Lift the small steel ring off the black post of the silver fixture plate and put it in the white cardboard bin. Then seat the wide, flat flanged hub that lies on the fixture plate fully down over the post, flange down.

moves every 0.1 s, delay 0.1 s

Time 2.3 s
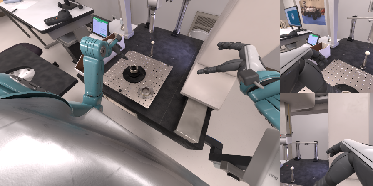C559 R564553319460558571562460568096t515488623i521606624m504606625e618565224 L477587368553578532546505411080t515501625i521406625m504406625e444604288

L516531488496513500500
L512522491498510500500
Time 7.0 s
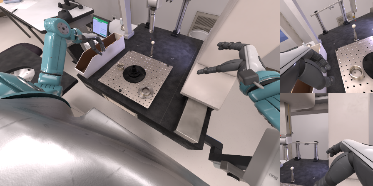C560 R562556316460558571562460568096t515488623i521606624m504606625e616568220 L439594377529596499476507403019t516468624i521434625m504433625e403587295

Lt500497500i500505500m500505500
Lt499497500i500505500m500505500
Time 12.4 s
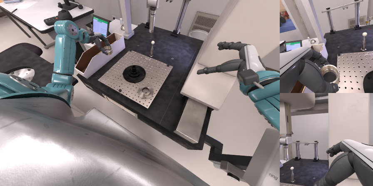C559 R564553319460558571562460568096t515488623i521606624m504606625e618565224 L447591387542591501493504400050t515487624i522423626m504422625e413587303

L466499510503514511500
L466500510503515511500
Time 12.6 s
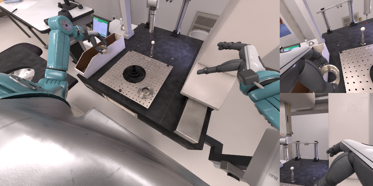C559 R564553319460558571562460568096t515488623i521606624m504606625e618565224 L440591389534594499482505402050t515487624i522423626m504422625e409582304

L466502510502515512500
L467503509502514512500
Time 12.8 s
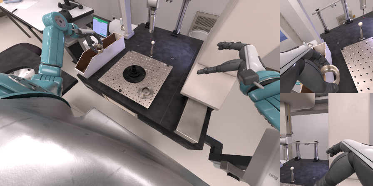C559 R564553319460558571562460568096t515488623i521606624m504606625e618565224 L431591392524597497468505405050t515487624i522423626m504422625e404575307

L468505509503514511500
L470506508503513510500t503479497i499514497
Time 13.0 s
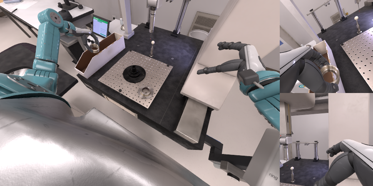C559 R564553319460558571562460568096t515488623i521606624m504606625e618565224 L423592394516599496458503409050t515487624i522423626m504422625e402571309

L477506506502511508500
L484505504501507506500
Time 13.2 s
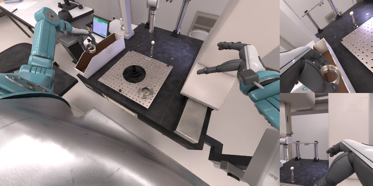C559 R564553319460558571562460568096t515488623i521606624m504606625e618565224 L418593395510599497452502413050t515487624i522423626m504422625e402569310

L491502503501504503500
hold
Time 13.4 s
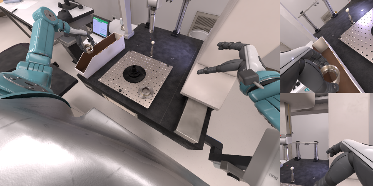C559 R564553319460558571562460568096t515488623i521606624m504606625e618565224 L414595396506600497446501416050t516487624i521423625m504422625e401567311

L500499500500500501500
hold
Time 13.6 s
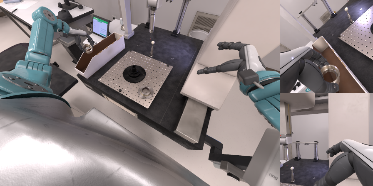C559 R564553319460558571562460568096t515488623i521606624m504606625e618565224 L413595396505600497445501416050t516487624i521423625m504422625e401567311

hold
L500510499
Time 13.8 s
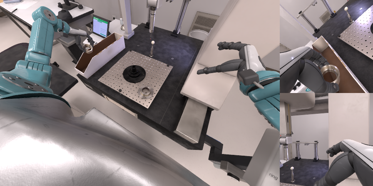C559 R564553319460558571562460568096t515488623i521606624m504606625e618565224 L413595396504600497445500416050t516487624i521423625m504422625e401567311

L501521499
L502532499
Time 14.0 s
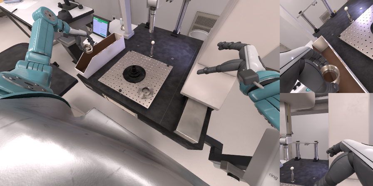C559 R564553319460558571562460568096t515488623i521606624m504606625e618565224 L413596396504600497445500416050t516487624i521423625m504422625e401567311

L502539499
L501543499
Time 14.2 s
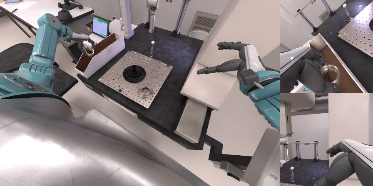C559 R564553319460558571562460568096t515488623i521606624m504606625e618565224 L414603396504600497445500416050t516487624i521423625m504422625e402570310

L500542500
L500535500
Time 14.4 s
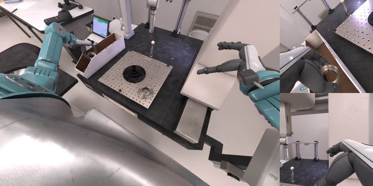C559 R564553319460558571562460568096t515488623i521606624m504606625e618565224 L414612396504600497445500416050t516487624i521423625m504422625e404573309

L501527500t500478497i499513498m501507498
L500518500
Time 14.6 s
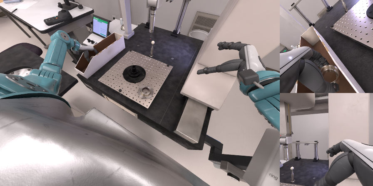C559 R564553319460558571562460568096t515488623i521606624m504606625e618565224 L414620396504600497445500416050t516487624i521423625m504422625e406576309

L500513500t500484498i499510499m501505499
L500510500t501495500i500504500m500502500
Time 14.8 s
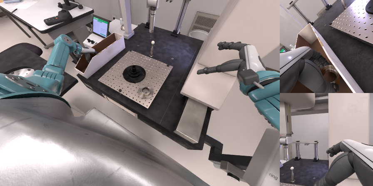C559 R564553319460558571562460568096t515488623i521606624m504606625e618565224 L414625396504600497445500416050t515487625i521423625m504422625e408577309

L500509500t501501500i501500500m499500500
L501507499t501501500i500499500m499499500
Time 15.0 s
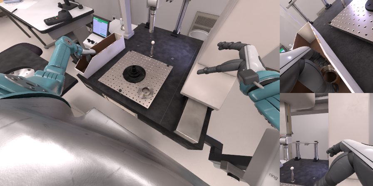C559 R564553319460558571562460568096t515488623i521606624m504606625e618565224 L414626396504600497445500416050t515488625i521422626m504422626e408577309

Lt500502500i500498500m500498500
Lt500502500i500497500m500497500
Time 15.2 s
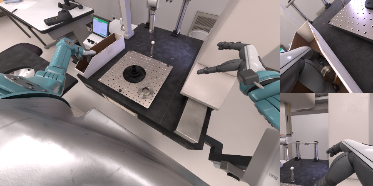C559 R564553319460558571562460568096t515488623i521606624m504606625e618565224 L414628396504600497445500416053t516489625i521422626m504421625e408578309

Lt500505500i500493500m500494500
Li500493500m500493500
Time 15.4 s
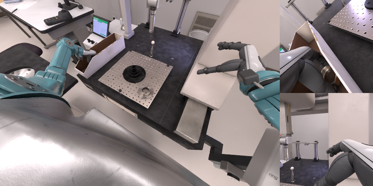C559 R564553319460558571562460568096t515488623i521606624m504606625e618565224 L414628396504600497445500416055t516490625i521420626m504420625e408578309

Lt499502500
L500498500t499501500i500497500m500497500
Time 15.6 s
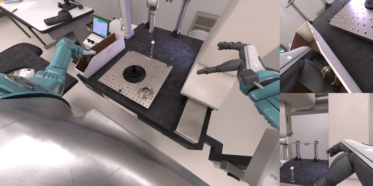C559 R564553319460558571562460568096t515488623i521606624m504606625e618565224 L414628396504600497445500416063t516493625i521415626m504416626e408578309

L500488500t499506500i500493500m500493500
L499475500t500508500i500491500m500491500
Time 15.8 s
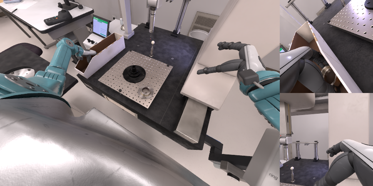C559 R564553319460558571562460568096t515488623i521606624m504606625e618565224 L414627396504600497445500416067t515494625i521413626m504413625e408577309

L499462500
L501453499
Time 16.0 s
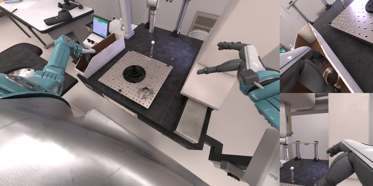C559 R564553319460558571562460568096t515488623i521606624m504606625e618565224 L414621396504600497446500416079t515500625i521406626m504406626e406575308

L505448497
L511449492e493491500
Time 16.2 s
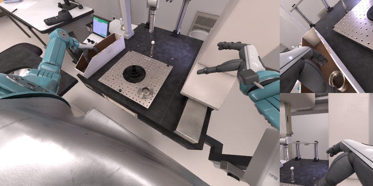C559 R564553319460558571562460568096t515488623i521606624m504606625e618565224 L414613396504600498446500416082t515502625i521405626m504405626e404574308

L522458484498500497500
L533471477496501495500
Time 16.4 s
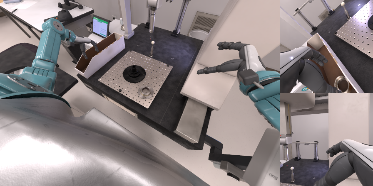C559 R564553319460558571562460568096t515488623i521606624m504606625e618565224 L416602394504600498446500416083t515502625i521405626m504404625e402572308

L540485472496501494500
L543495470496501494500
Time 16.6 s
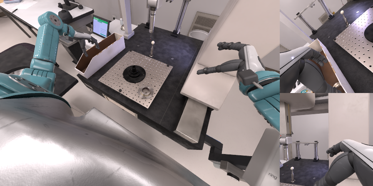C560 R562556316460558571562460568096t515488623i521606624m504606625e616568220 L421599386507600495445500416083t515502625i521405626m504404625e400576303

L544500469496501494500
L545501469495501494500
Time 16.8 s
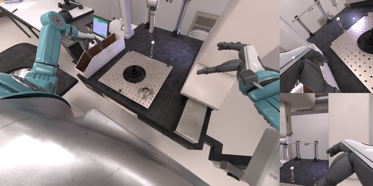C559 R564553319460558571562460568096t515488623i521606624m504606625e618565224 L435594382512599493445500417083t515502625i521405626m504404625e404579303

L545501469495501494500
L545501469496501494500
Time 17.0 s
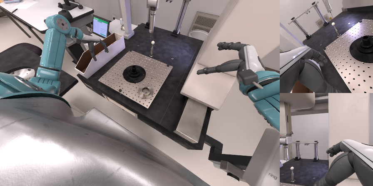C559 R564553319460558571562460568096t515488623i521606624m504606625e618565224 L445594375516598489444500417083t515502625i521405626m504404625e406582301

L545502469496501494500
L545501469496501494500
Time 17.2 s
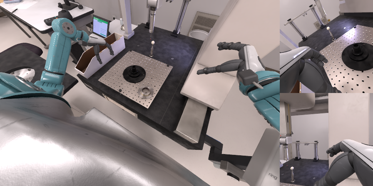C559 R564553319460558571562460568096t515488623i521606624m504606625e618565224 L454594368520597487444500417083t515502625i521405626m504404625e408585299

L545501469496501494500e516516494
L544501469496501495500e518516495
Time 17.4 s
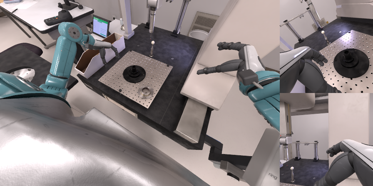C559 R564553319460558571562460568096t515488623i521606624m504606625e618565224 L462595364522596485444500417083t515502625i521405626m504404625e409587298

L544501469496501495500
L544501469496501494500
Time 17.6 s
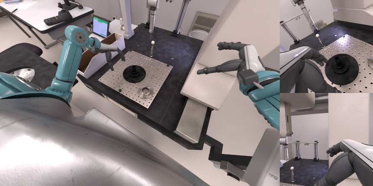C559 R564553319460559571562460568096t515488623i521606624m504606625e618565224 L474595355526595481443500418083t515502625i521405626m504404625e415592296

L545503469496501494500
L544507469496501494500
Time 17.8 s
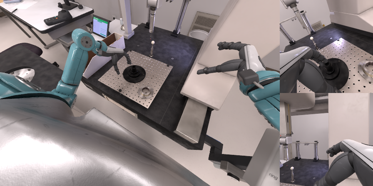C559 R564553319460558571562460568096t515488623i521606624m504606625e618565224 L481595350529593479443500418083t515502625i521405626m504404625e416593296

L542515471495501494500
L538523473495501494500
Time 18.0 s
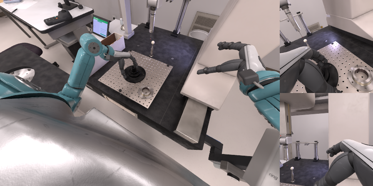C559 R564553319460558571562460568096t515488623i521606624m504606625e618565224 L491596344533592477442500418083t515502625i521405626m504404625e421596294

L532529477496501494500e517517472
L525532481497501494500
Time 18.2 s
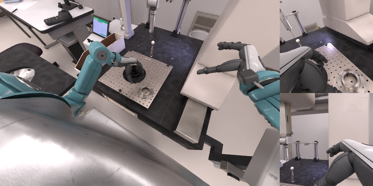C559 R564553319460559571562460568096t515488623i521606624m504606625e618565224 L501602336537588472441499419083t515502625i521405626m504404625e426601287

L517528487498500496500
L510521493499500498500
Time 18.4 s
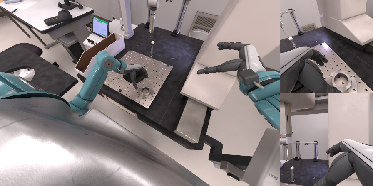C559 R564553319460558571562460568096t515488623i521606624m504606625e618565224 L505607333540587470441500419083t515502625i521405626m504404625e428603284

L505511497499500498500
hold
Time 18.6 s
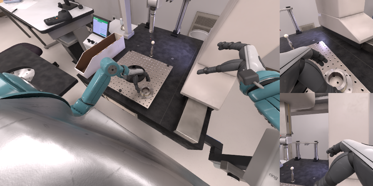C559 R564553319460558571562460568096t515488623i521606624m504606625e618565224 L507612332542586470441500419083t515502625i521405626m504404625e428604280

L500500500500500500500
hold
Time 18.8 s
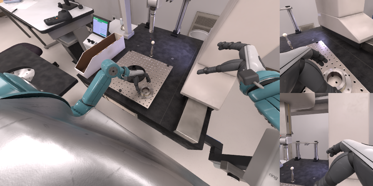C559 R564553319460558571562460568096t515488623i521606624m504606625e618565224 L508613331542585469441500419083t515502625i521405626m504404625e428604279

L500501500
L502509498
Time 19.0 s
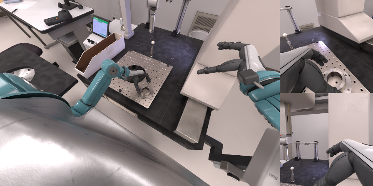C559 R564553319460558571562460568096t515488623i521606624m504606625e618565224 L508613331542585469441500419083t515502625i521405626m504404625e428604279

L505517496t500498500i500501500m500503500
L507520495t500496500i500504500m500505500
